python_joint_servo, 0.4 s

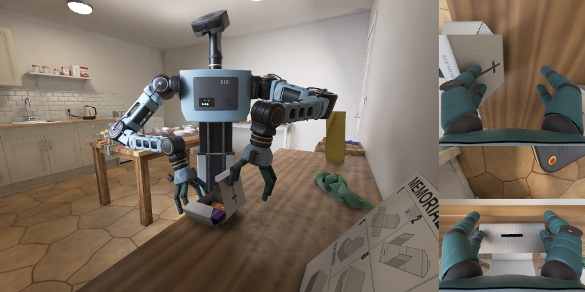R joints 11 45 -54 123 -146 66 93, 348 -84 23, 23 35 -91, -84 55 0, 102, tips 19 -59 131, 19 59 131, -19 59 131, -19 -59 131. L joints 71 35 -83 93 -96 83 114, 465 93 133, -10 -16 -98, 53 82 -19, 94, tips 19 54 131, 19 -56 131, -19 -54 131, -19 53 131. Torso joints 759. Base. Camera 1010 -15 377, -98 3 -21, 3 100 0
right.servo_j([0.199, 0.792, -0.938, 2.149, -2.556, 1.143, 1.627])
right.gripper.move(0.102)
right.move_thumb(0.019, -0.059, 0.131)
right.move_index(0.019, 0.059, 0.131)
right.move_middle(-0.019, 0.059, 0.131)
right.move_ring(-0.019, -0.059, 0.131)
left.servo_j([1.240, 0.609, -1.441, 1.621, -1.670, 1.441, 1.982])
left.gripper.move(0.094)
left.move_thumb(0.019, 0.054, 0.131)
left.move_index(0.019, -0.056, 0.131)
left.move_middle(-0.019, -0.054, 0.131)
left.move_ring(-0.019, 0.053, 0.131)
torso.move(0.759)
base.move(0.000, 0.000, 0.000)

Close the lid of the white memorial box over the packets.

right.servo_j([0.200, 0.790, -0.938, 2.147, -2.556, 1.144, 1.627])
right.move_middle(-0.019, 0.058, 0.132)
left.servo_j([1.092, 0.566, -1.383, 1.556, -1.516, 1.317, 1.887])
left.gripper.move(0.098)
left.move_index(0.019, -0.059, 0.130)
left.move_ring(-0.019, 0.054, 0.131)
